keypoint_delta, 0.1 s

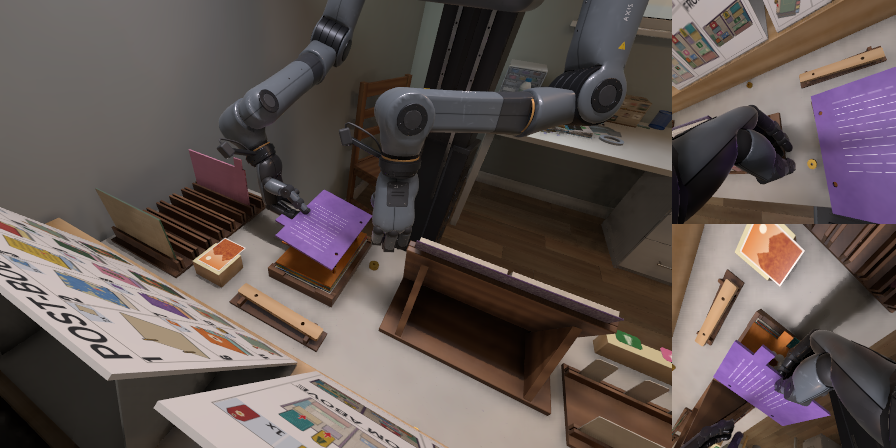R -42 395 512, 85 25 -46, -22 97 11, 0, tips 16 39 123, 24 53 124, 6 53 124, -13 42 57. L 113 372 436, 9 90 43, 0 -43 90, 10, tips 17 -33 124, 25 -60 124, 6 -61 125, -14 -61 121. Base. Camera 513, 5 64 77, 100 -8 0

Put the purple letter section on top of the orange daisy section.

R500508500499507502498507501t505532482i499482492m500482489r500499500 L500500500500498504500502496t500500500i500500500m500501499r500500500
